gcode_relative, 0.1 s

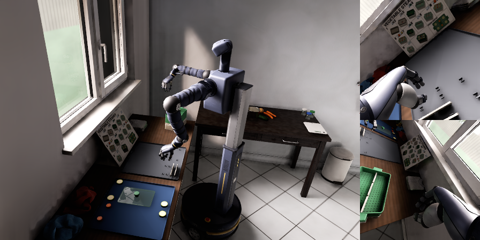R 681 -166 289, 0 0 -100, 22 98 0, 14, tips 15 32 125, 21 61 125, 4 61 126, -12 62 122, -28 63 109. L 166 450 93, 1 1 -100, -88 -47 -1, 20, tips 15 -29 125, 23 -64 125, 6 -64 125, -10 -40 66, -21 -39 60. Base. Camera -734 1555 1119, 53 -72 -45, -79 -61 5

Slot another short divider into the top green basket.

T1 G91 G1 X0.0 Y0.0 Z0.0 A0.0 B0.0 C0.0 S13.3
T2 G91 G1 X-17.5 Y4.2 Z-8.6 A-0.5 B0.1 C0.4 S19.3
